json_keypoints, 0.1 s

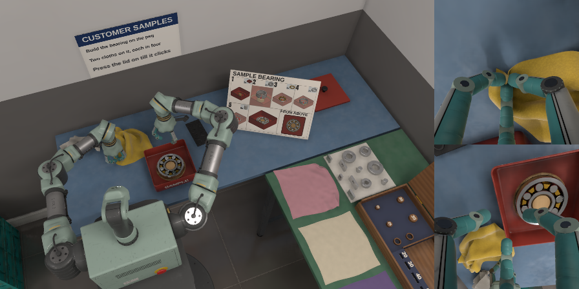R 519 -253 144, 0 0 -100, -76 65 0, 50, tips 0 -33 146, 29 17 147, -29 17 147. L 571 -3 12, 0 0 -100, 100 2 0, 3, tips 0 10 143, 9 -5 143, -8 -4 143. Base. Camera -441 -119 1560, 50 -19 -84, -35 -94 1
{"right": {"points": [519.4, -252.9, 264.2, 545.8, -276.0, 144.2, 492.2, -230.3, 144.3], "thumb": [0.0, -33.2, 146.4], "index": [28.9, 16.7, 146.8], "middle": [-28.6, 16.5, 146.8]}, "left": {"points": [570.4, -2.8, 131.7, 582.3, -2.3, 11.7, 559.0, -2.8, 11.7], "thumb": [0.0, 10.2, 142.8], "index": [9.0, -4.9, 143.0], "middle": [-7.5, -4.1, 143.1]}, "base": [0.0, 0.0, 0.000]}

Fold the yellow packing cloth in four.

{"right": {"points": [519.7, -252.8, 264.1, 546.2, -276.0, 144.1, 492.3, -230.1, 144.2], "thumb": [0.0, -33.4, 146.5], "index": [29.2, 16.8, 146.9], "middle": [-29.0, 16.7, 146.9]}, "left": {"points": [570.5, -2.9, 126.8, 580.2, -2.3, 6.8, 560.2, -2.7, 6.8], "thumb": [0.0, -0.8, 136.5], "index": [-8.3, 4.7, 131.7], "middle": [9.0, 5.6, 131.7]}}
